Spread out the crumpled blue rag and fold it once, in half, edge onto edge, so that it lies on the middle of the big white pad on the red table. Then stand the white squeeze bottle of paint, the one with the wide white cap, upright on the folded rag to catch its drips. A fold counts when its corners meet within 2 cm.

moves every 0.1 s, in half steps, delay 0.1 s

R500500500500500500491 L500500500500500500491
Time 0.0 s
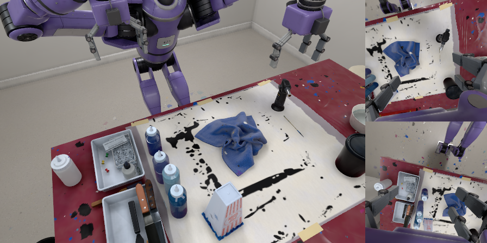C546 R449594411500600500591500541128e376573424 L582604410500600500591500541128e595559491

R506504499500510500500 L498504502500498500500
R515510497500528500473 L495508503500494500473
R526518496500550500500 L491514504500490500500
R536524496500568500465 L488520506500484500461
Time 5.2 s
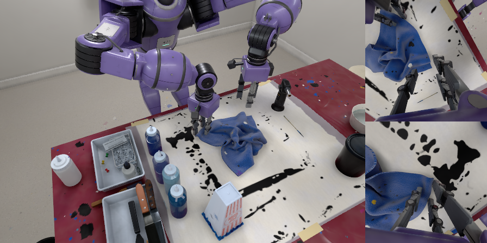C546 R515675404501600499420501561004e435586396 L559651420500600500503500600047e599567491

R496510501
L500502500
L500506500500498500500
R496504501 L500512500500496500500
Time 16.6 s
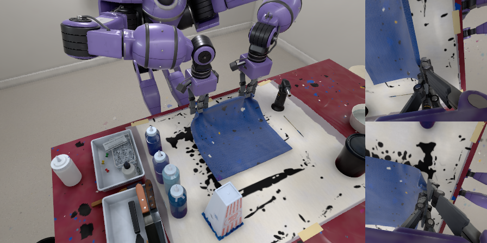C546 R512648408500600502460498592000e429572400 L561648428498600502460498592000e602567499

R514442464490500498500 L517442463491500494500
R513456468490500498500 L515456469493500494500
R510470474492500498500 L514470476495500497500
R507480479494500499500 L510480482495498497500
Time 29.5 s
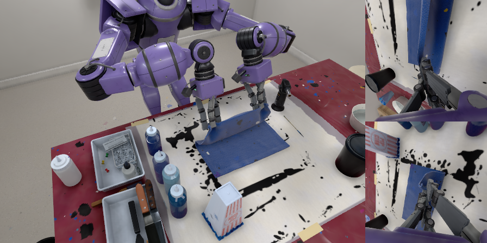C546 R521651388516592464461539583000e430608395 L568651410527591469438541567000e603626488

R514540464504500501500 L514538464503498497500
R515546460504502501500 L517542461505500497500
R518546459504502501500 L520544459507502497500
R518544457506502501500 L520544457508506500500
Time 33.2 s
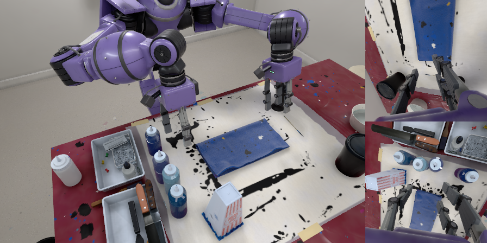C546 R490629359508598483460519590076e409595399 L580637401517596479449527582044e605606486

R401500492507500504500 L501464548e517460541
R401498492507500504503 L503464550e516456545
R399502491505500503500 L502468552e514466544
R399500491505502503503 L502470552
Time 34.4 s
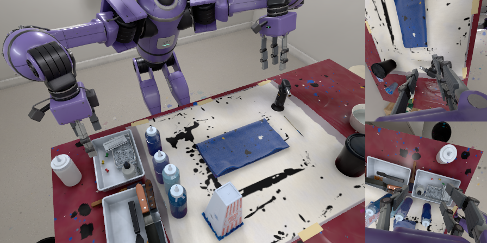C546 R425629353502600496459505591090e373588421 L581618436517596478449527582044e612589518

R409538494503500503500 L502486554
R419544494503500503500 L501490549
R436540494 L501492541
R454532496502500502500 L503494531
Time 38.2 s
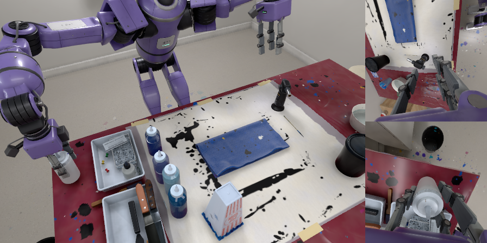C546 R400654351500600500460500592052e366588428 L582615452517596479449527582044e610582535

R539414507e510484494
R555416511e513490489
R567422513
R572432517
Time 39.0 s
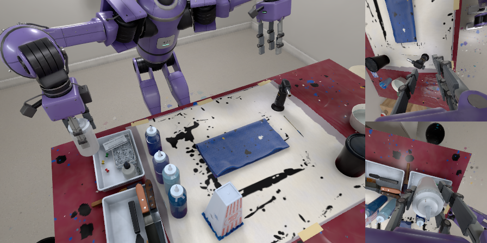C546 R427625357500600500460500592052e374587420 L582615452517596479449527582044e610581535

R594464519
R596474520e548488468
R598480520e549476472
R598480520e553472473
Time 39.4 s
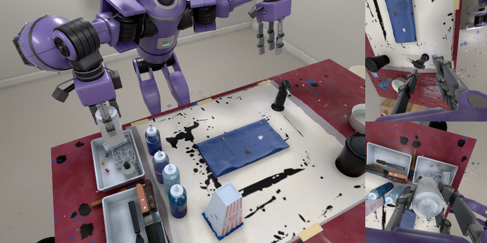C546 R448618361499600500460500592052e385588411 L582615452517596479449527582044e610582535

R600486521e560472473
R600490521e561474475
R600496521e563484475
R600498519e569482477
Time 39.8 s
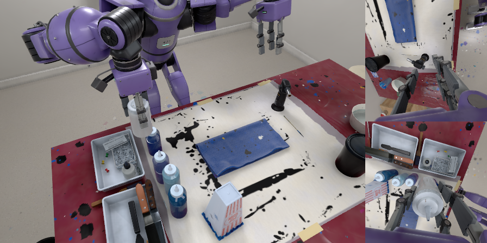C546 R469616366500600500460500592052e398582405 L582615452517596479449527582044e610581535

R600504519e570478481
R598506520 L500500500
R596516522
R594528519
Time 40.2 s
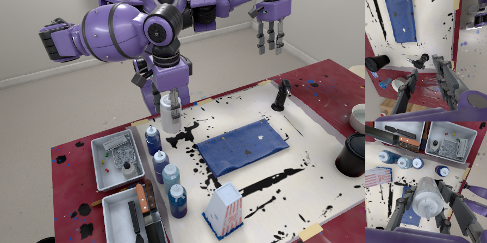C546 R494618371500600500460500592052e418579400 L582615452517596479449527582044e610581535

R591538517
R586548518
R584552517
R582554517
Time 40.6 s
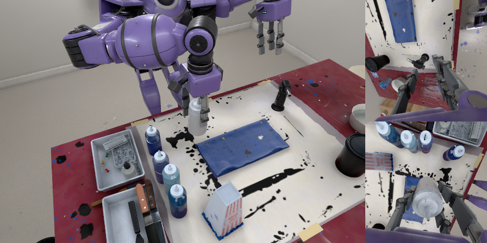C546 R511627374499600500460499592052e430582397 L582615452517596479449527582044e610581535

R582554517
R584554517
R582554517
R582554517
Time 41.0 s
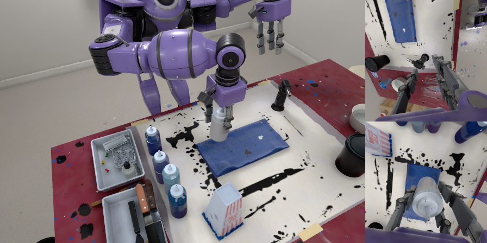C546 R532641378499600501460499592052e450589397 L582615452517596479449527582044e610581535

R578558516
R575560515
R557552511
R539540509
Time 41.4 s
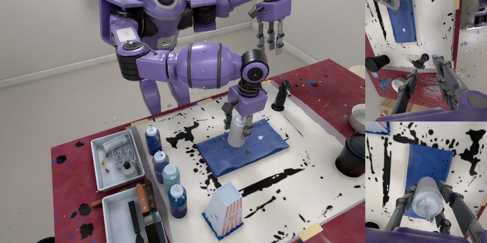C546 R547653382499600500460499592052e465595400 L582615452517596479449527582044e610581535

R523528505
R516522504
R510516502
R506512499
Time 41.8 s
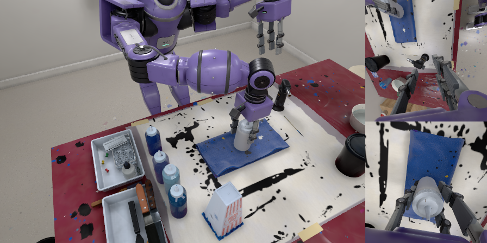C546 R551659383500600500460500592052e469598401 L582615452517596479449527582044e610581535

hold
R500500500
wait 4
R500502500
hold
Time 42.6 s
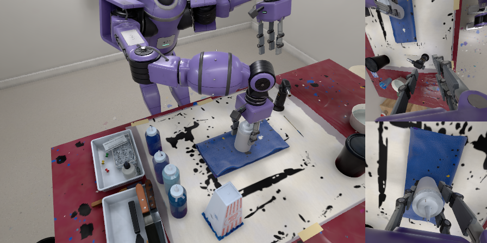C546 R552660383500600500460500592052e469599401 L582615452517596479449527582044e610581535

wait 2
R500502500500500500537
R500502500500500500540
R500502500500500500540
R500500500500500500540
R500498500500500500540
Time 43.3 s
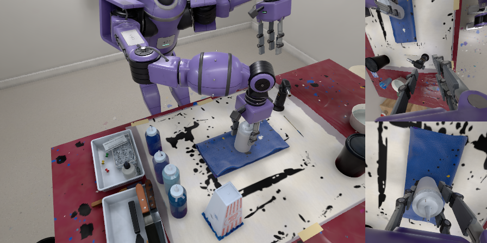C546 R552660383500600500460500592056e469599401 L582615452517596479449527582044e610581535

R500490502500500500535
R500468502
R500442500
R498418502
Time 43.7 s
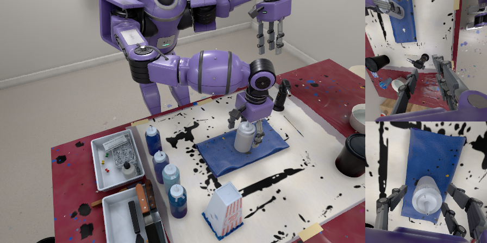C546 R552656383500600500460500592096e469596401 L582615452517596479449527582044e610581535

R490404506500498500500
R478400515500494500500e480442499
R464406524500492500500
R446418531500490502500
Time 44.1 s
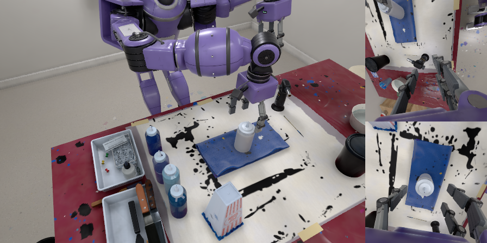C546 R548635385501600500457500590096e465584401 L582615452517596479449527582044e610581535

R430432535500488502500
R418442537502486500500e418458491
R410454535502486500500e406454497
R404464535502486500500
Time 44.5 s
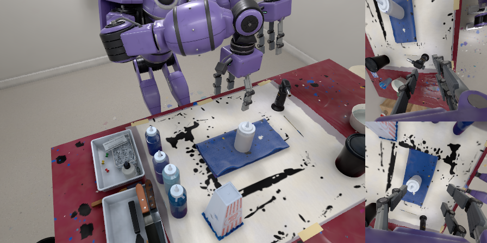C546 R533621392501600499449501586096e447575400 L582615452517596479449527582044e610582535

R406474536502486502500
R418486528503488503500
R433494522503492503500
R451498516502494502500
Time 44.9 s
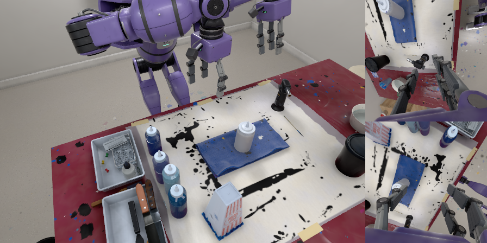C546 R514615399501600499441501581096e430573400 L582615452517596479449527582044e610582535

R466500513502494500500
R482502506
hold
hold
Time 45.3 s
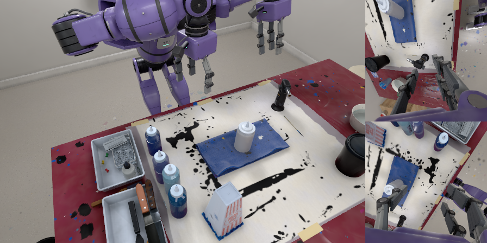C546 R507615401501600500439501579096e425573400 L582615452517596479449527582044e610582535

hold
hold
hold
hold
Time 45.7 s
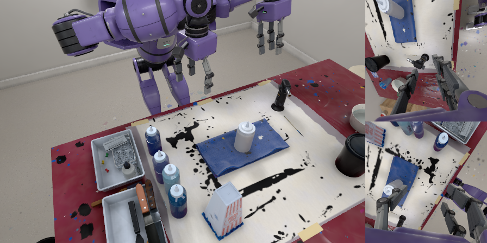C546 R508615401500600500439500579096e425573400 L582615452517596479449527582044e610582535

hold
hold
hold
hold
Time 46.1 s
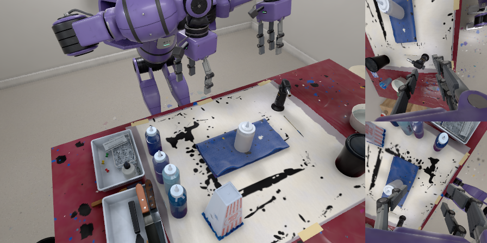C546 R508615401500600500439500579096e425573400 L582615452517596479449527582044e610582535

hold
hold
hold
hold
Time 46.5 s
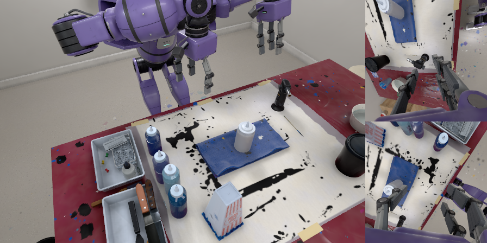C546 R508615401500600500439500579096e425573400 L582615452517596479449527582044e610582535

done
